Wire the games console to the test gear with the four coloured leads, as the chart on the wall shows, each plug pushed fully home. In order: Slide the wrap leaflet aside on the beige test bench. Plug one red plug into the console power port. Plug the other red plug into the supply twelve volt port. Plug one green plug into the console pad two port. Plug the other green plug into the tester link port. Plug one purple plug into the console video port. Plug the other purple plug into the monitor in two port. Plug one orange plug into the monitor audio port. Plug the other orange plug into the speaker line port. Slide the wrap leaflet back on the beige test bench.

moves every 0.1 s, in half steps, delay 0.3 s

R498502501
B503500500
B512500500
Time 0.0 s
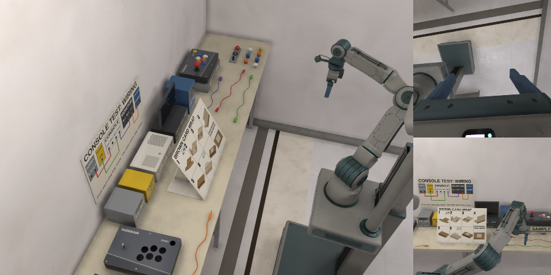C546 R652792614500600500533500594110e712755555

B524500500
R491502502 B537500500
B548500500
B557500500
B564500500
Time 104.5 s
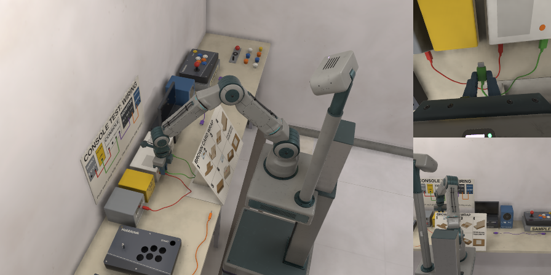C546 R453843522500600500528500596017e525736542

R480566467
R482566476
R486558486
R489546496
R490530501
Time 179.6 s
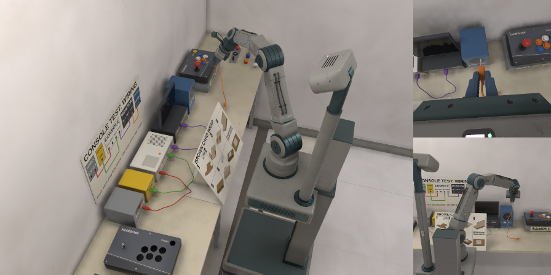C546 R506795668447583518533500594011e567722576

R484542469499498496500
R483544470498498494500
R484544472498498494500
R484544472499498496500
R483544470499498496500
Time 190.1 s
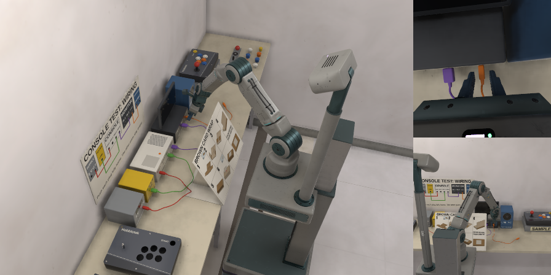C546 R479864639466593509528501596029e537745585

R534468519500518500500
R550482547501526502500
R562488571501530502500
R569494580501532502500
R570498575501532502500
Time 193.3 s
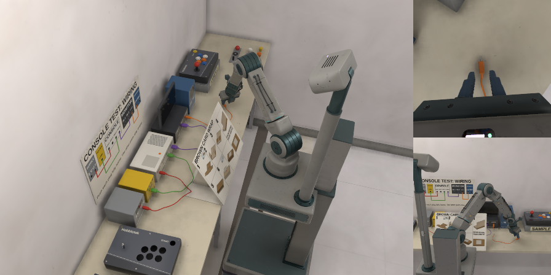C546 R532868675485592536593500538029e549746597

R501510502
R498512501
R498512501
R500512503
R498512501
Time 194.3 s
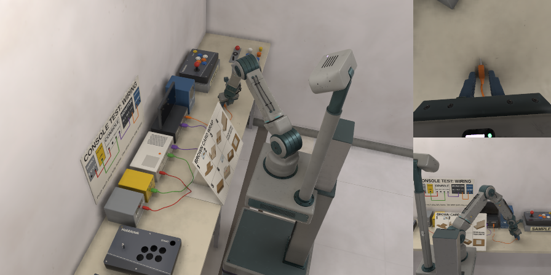C546 R531873677486592536593500536026e548750600

hold
hold
R500500497500500500493
hold
hold
hold
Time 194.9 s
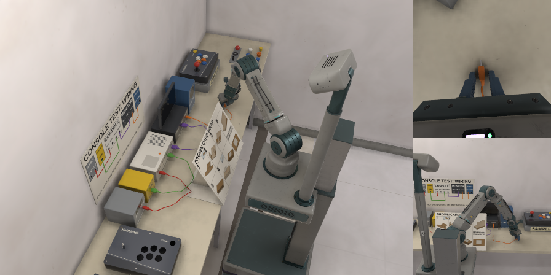C546 R531874678486592536593500536019e547752601

R503502497500500500493
hold
R503500497500500500494
R502500499500500500494
R500500497500500500494
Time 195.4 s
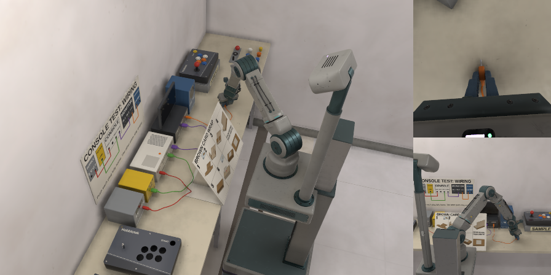C546 R531874678486592536593500536012e547752601

hold
hold
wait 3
R500496497501498502500
R499488496501496502500
R495476494500494500500
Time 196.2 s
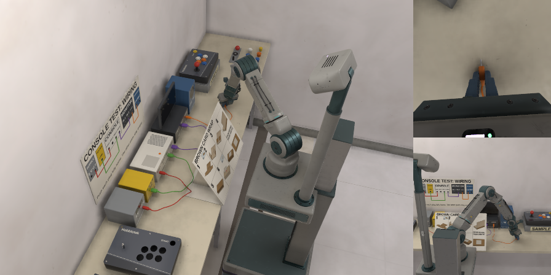C546 R530874678486592536593500536011e547752601

R487466490500490500500
R478460487500486500500
R474458485500482500500
R466464481500474500500e497484484
R460474476500468500500
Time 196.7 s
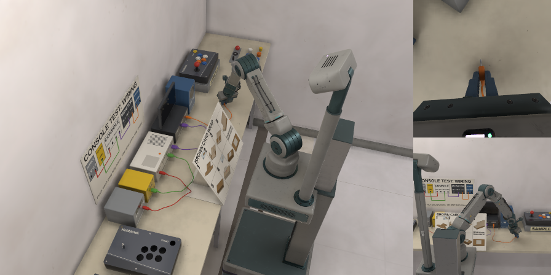C546 R529869677484592535591500541011e548749599

R453480474500466500500
R449482473500464500500
R444484471500464500500
R443488469501464502500
R442492471500464503500
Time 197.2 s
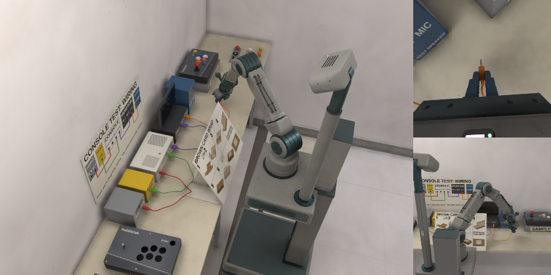C546 R519861672476592530578500563011e548744594

R444496471498464501500
R449502470500464500500
R449506467500464500500
R453512472501464502500
R455518477500466500500
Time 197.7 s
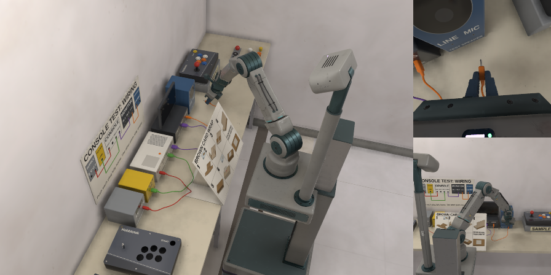C546 R503859664467592519551501586011e548743594

R462522485500474500500
R469520494500484500500
R482514500
R490510501501498502500
hold
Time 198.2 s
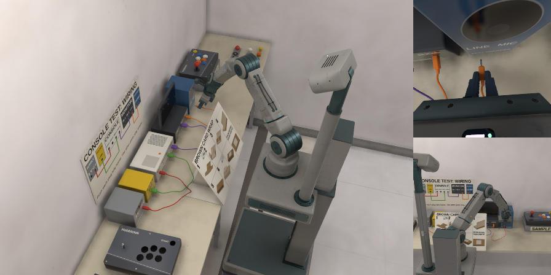C546 R492863660463592511529501596011e547747597

hold
hold
R500500497
R499500498
R497502500
R494502499
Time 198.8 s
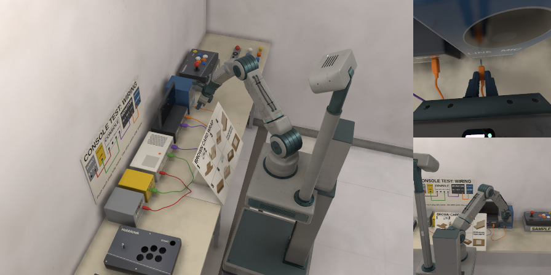C546 R490865660462592510527500596011e546750598

hold
hold
R499498498
hold
R497500500
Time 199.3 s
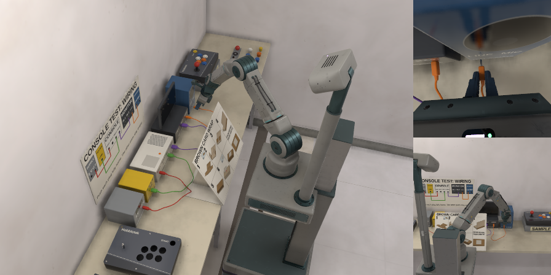C546 R489865661462592510527500596011e545751598

hold
R499500498
R499500498
R497500500
R499500498
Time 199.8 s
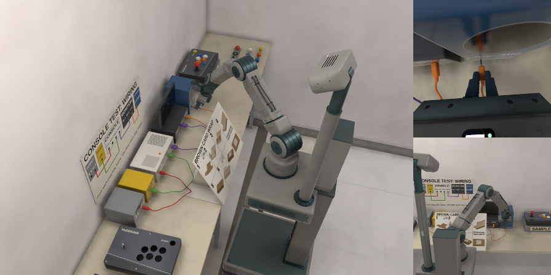C546 R489865661462592510527500596011e545751598

R499500498
R497500497
hold
R499502498
R499500498
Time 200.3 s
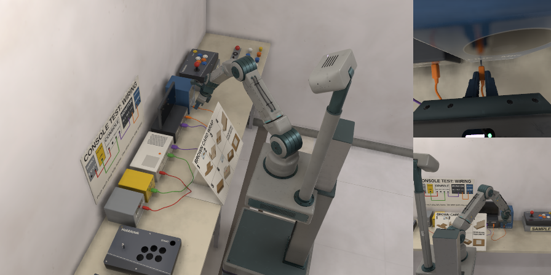C546 R488865661462592510527500596011e544751598

R496502498
hold
hold
hold
hold
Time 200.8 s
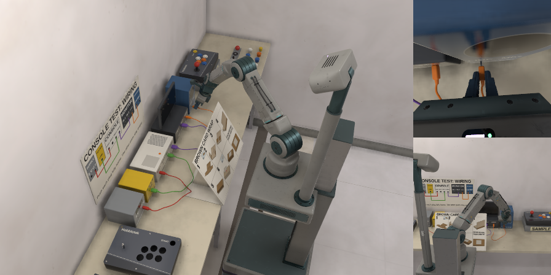C546 R487865661462592510528500596011e544752598

R496502498
hold
R496502498
R496502498
R496500498
R494500499
hold
R494502499
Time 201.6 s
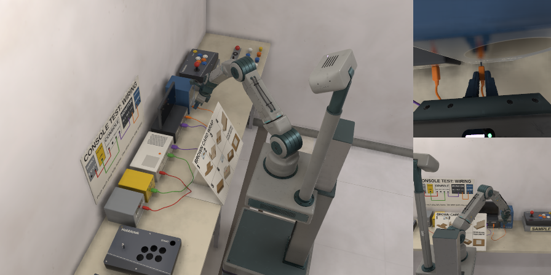C546 R487865662462592510528500596011e543752598

hold
R493502498
R492502499
hold
R492502499
R490502501
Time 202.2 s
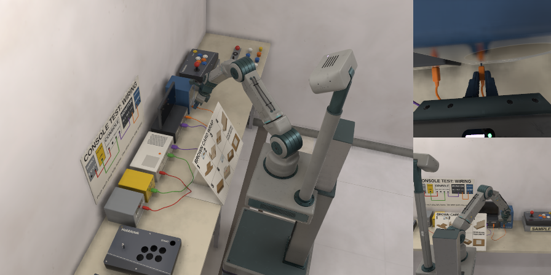C546 R486865662463592510527501596011e543752598

hold
R490502501
R488502502
hold
R487502500
R488502502
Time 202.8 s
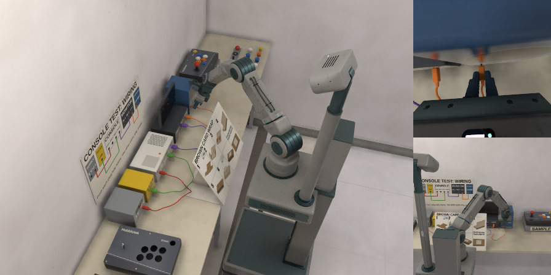C546 R486865662463592510527501596011e542753598

R488502502
R488502502
hold
R488502502
hold
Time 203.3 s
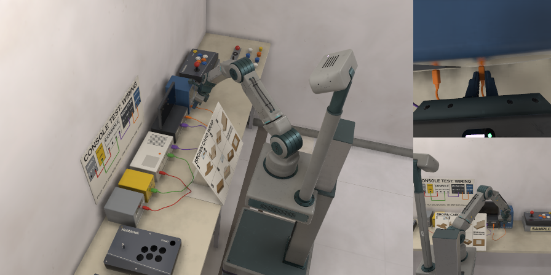C546 R485865662463592510527501596011e542753598

R486502502
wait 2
R490502501
R493502501
R496502498
R499502498
R500500497
R503500497
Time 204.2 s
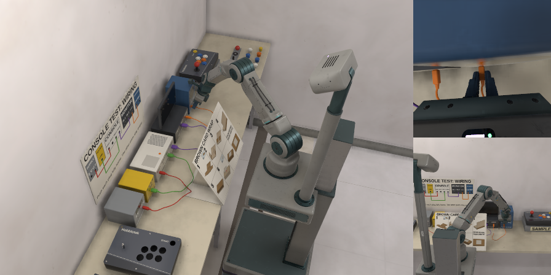C546 R485865662463592510527501596011e542753598

R505500496500500500500
hold
hold
R502500496
R502500496500500500519
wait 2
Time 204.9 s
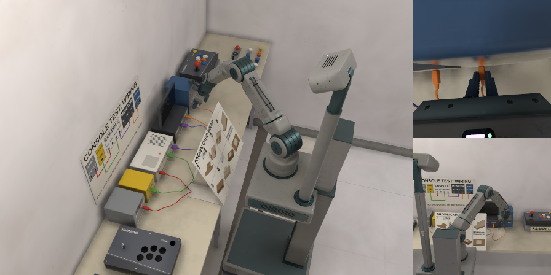C546 R485865662462592510527500596011e542753598

hold
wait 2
R503494497
R507484496
R513466494
R519450489500498500500
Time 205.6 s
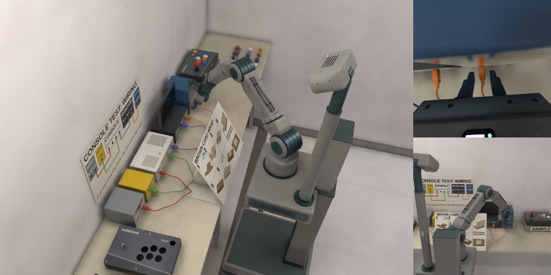C546 R485865662462592510527500596030e542752598

R528430484499490496500
R536416478496482493500e517456467
R538410471495474488500
R536410465494470487503
R527416467494468487500
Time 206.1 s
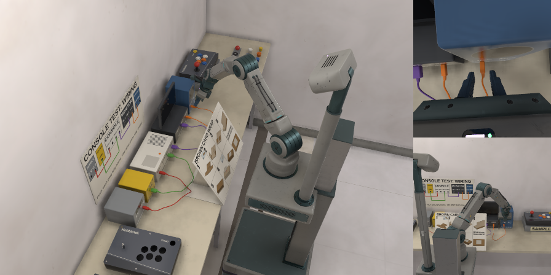C546 R489855661463592509525500597030e546746594

R515424472493468485500
R504432471493468485500
R496436467493466485500
R496438461494466487500
R495442460494468487500
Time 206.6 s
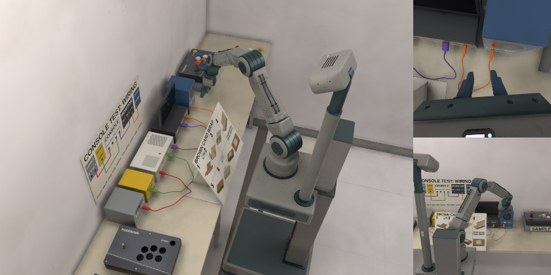C546 R496831653474596495498504600033e550735585

R493444457494468487500
R491446455494468487500
R493450451494468487500
R492456450493468485500
R491462448493466485500
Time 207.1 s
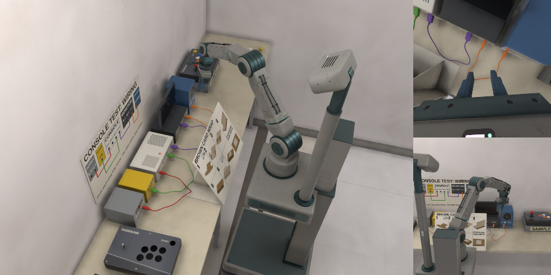C546 R495816644488598485470511595033e549733581

R491466445493466485500
R494468443494468487500
R496468436494468487500
R497470427494468487500
R497472419494468487503
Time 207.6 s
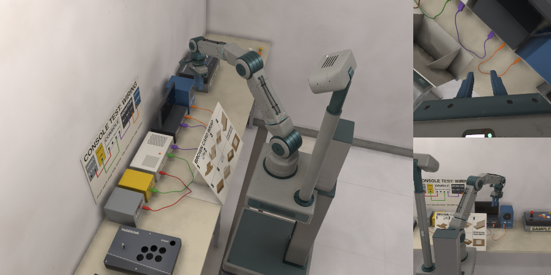C546 R492806633504598479448520583033e546732578

R499474412494468487500
R500476409494468487500
R503478407493468485500
R506482404493468485500
R507486403494468487500
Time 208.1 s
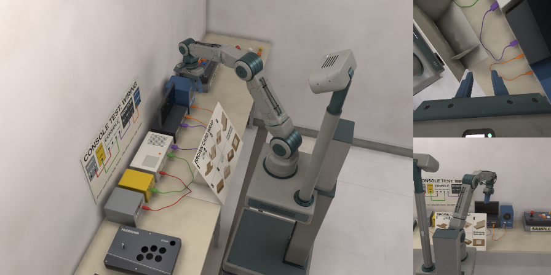C546 R491799615522595478430531565036e545729570

R509488404493468488500
R511496407494474490500
R511506410495480491500
R515518409496484493500
R520526408498486494500
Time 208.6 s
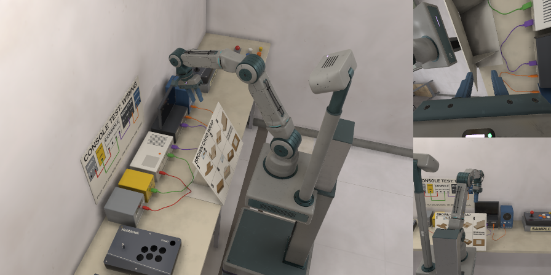C546 R492794591539590481420543541036e546724560

R520528418499488496500
R519524432497490497500
R514518454497494497500
R509514474
R504508489
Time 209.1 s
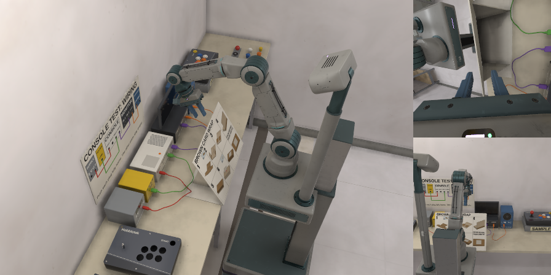C546 R496798569547587485417549527036e549721551

hold
hold
hold
hold
hold
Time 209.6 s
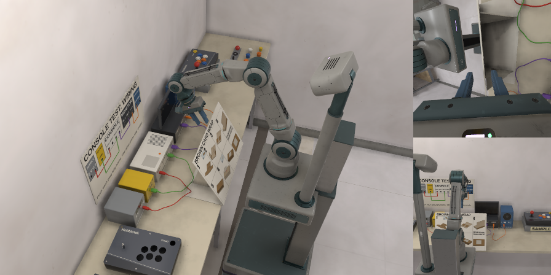C546 R499801562548586486417550525036e550720550

hold
R499502493
hold
R501502492
hold
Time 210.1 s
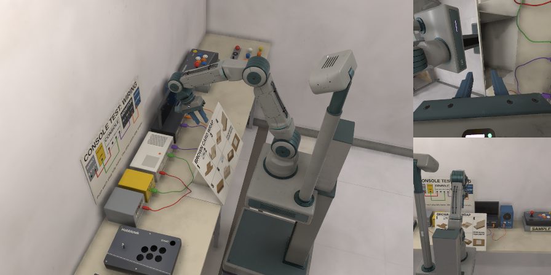C546 R498801563548586485417551525036e550720550

hold
hold
R503504500
R504508499
R509516498
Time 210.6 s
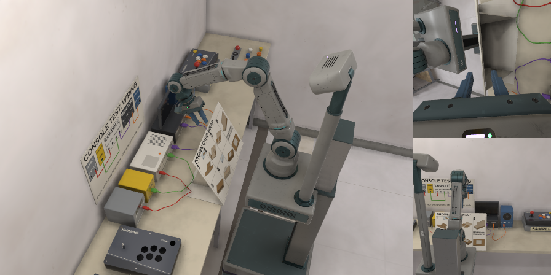C546 R498801562548586485417551525036e550720549

R513524497500500500497
R516532497
R517538496
R516542494
R518542493500500500497
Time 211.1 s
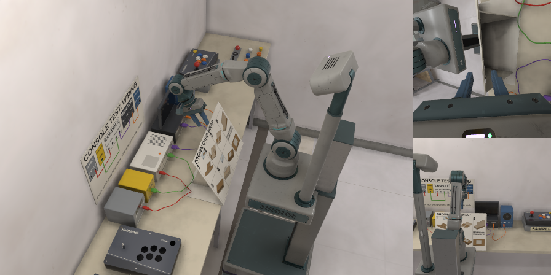C546 R500804562548586485417551525033e550720550

R519542492
R520540493
R518534493
R512528495
R507520496
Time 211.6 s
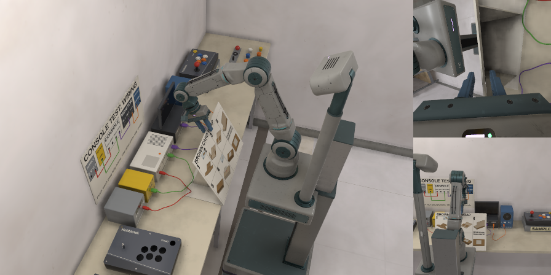C546 R506814560548586485417551525030e550720550

R503514497
hold
hold
hold
hold
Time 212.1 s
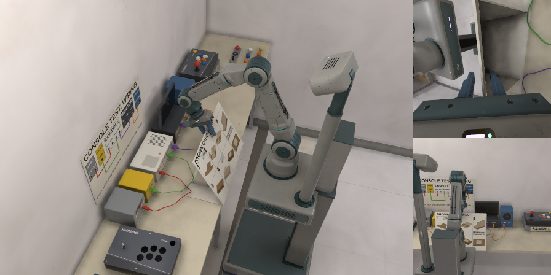C546 R508819560548586485417551525030e550720550

hold
R498504504
R497504505
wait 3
R499502498500500500470
hold
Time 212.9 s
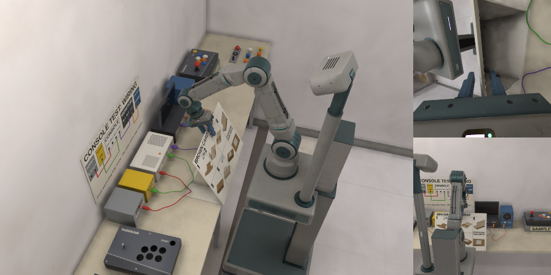C546 R508819560548586485417550525030e550720550

hold
hold
hold
hold
hold
R496502501
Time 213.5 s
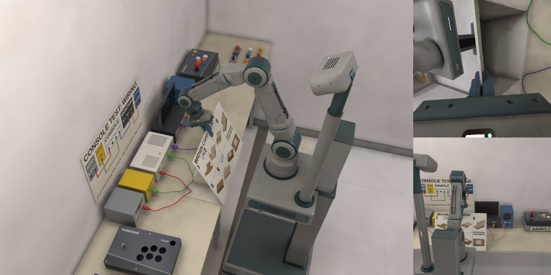C546 R508819560548586485417551525003e550720550

hold
R491502502
R491502502
R488502502
R488502502
R487502503e491504495
R485502504
R485502504
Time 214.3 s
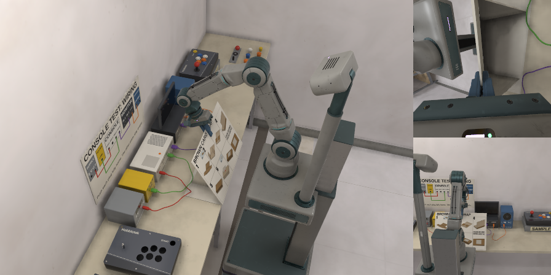C546 R507819561548586485417551525003e549721551

R487502503
R487502503
R484502503
R484502503
R487502503
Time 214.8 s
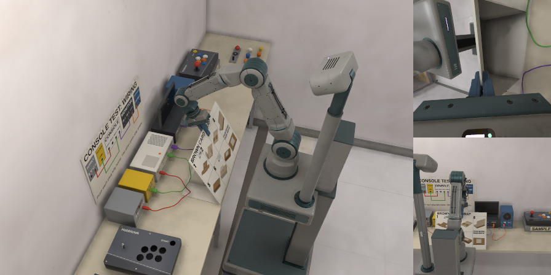C546 R504819562548586485417551525003e547722550

R487502503
R487502503
R486502502
R486502502
R484502503
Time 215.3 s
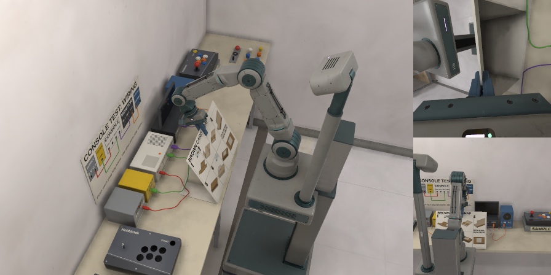C546 R501819562548586485417551524003e545723551

R485502504
R487502503
R487502503
R486502502
R486502502
